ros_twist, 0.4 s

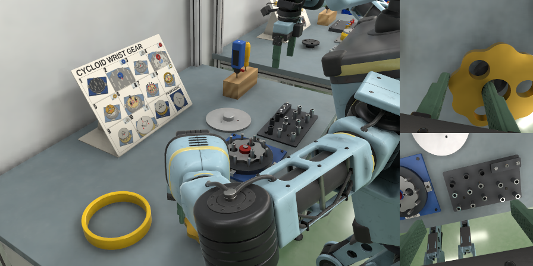R 383 -201 269, 0 0 -100, 0 -100 0, 110. L 353 360 59, 1 0 -100, -90 -43 -1, 44. Base. Camera 12 855 688, 46 -70 -54, -84 -54 0

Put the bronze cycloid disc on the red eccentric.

right_twist: {linear: {x: 0.000, y: 0.000, z: 0.000}, angular: {x: 0.00, y: 0.00, z: 0.00}}
right_gripper: {position: 0.110}
left_twist: {linear: {x: 0.001, y: 0.001, z: 0.017}, angular: {x: -0.02, y: 0.02, z: 0.00}}
left_gripper: {position: 0.034}
cmd_vel: {linear: {x: 0.000, y: 0.000}, angular: {z: 0.000}}
